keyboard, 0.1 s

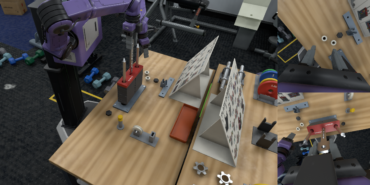R -10 528 887, 0 100 0, -45 0 -89, 36. L 69 714 1102, 16 98 5, 32 0 -95, 50. Base. Camera 1631, 3 69 72, 100 -5 0

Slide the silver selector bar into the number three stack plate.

R> f4 x36
